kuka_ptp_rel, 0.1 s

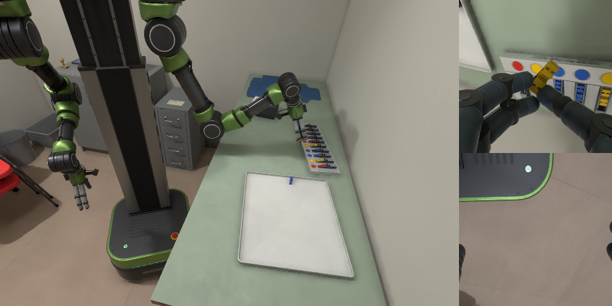R joints -4 -46 121 0 -105 -2, 116 -214 652, 15 3 -99, 98 9 15, 126, tips 0 -75 146, 12 74 147, -12 74 147. L joints 75 18 112 -16 -103 -101, 246 727 928, 48 21 -85, -80 50 -33, 0, tips 0 10 144, 12 -10 147, -12 -3 144. Torso joints 557. Base. Camera 960 204 1476, -76 22 -62, 25 97 3

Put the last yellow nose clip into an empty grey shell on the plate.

L: PTP_REL {A1 2.24, A2 0.81, A3 -2.10, A4 -0.45, A5 1.51, A6 3.17}
